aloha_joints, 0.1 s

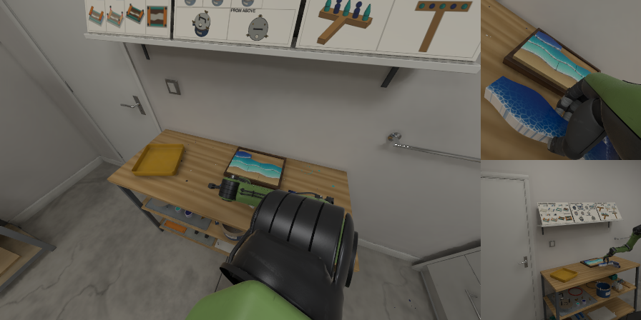R joints -18 40 121 -102 96, 320 -415 928, 0 -1 -100, 12 -99 1, 30, tips 14 24 124, 24 69 126, 7 67 125, -10 43 56. Torso joints 829. Base. Head -57 46. Camera 94 -69 1586, 38 -59 -72, -84 -54 0
[-0.313, 0.694, 2.107, -1.787, 1.671, 0.31, 0.014, 0.024, 0.124, 0.024, 0.069, 0.126, 0.007, 0.067, 0.125, -0.010, 0.043, 0.056, 0.829, 0.000, 0.000, 0.000, -1.000, 0.801]

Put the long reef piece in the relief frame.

[-0.313, 0.695, 2.110, -1.789, 1.673, 0.15, 0.019, 0.062, 0.108, 0.021, 0.048, 0.119, 0.005, 0.049, 0.117, -0.010, 0.043, 0.056, 0.830, 0.000, 0.000, -0.006, -1.000, 0.801]
